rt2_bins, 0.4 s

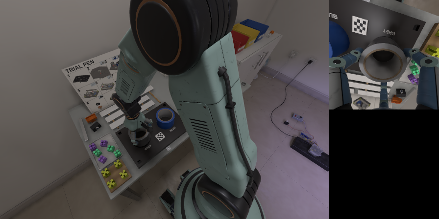R 359 64 101, -1 0 -100, 26 97 -1, 97, tips 0 -60 147, 48 26 147, -48 27 147. Base. Camera 31 164 710, 46 -38 -80, -63 -78 0

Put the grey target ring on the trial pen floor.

0 129 128 125 128 128 128 107 128 128 128 128 128 128 128 128 128 128 128 128
